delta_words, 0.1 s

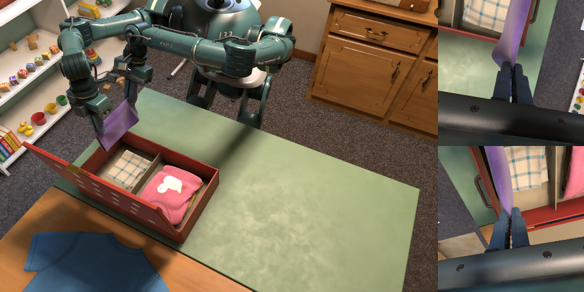R -361 742 639, 1 99 -12, 88 -6 -47, 5. L -293 743 768, -28 92 -28, -88 -12 46, 5. Base. Camera 946, -1 79 61, 100 1 0

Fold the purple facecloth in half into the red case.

R left 11 down 1 near 23 tipnear 1 close 5 L left 11 down 1 near 21 tipnear 1 tipleft 1 close 1 B500500500
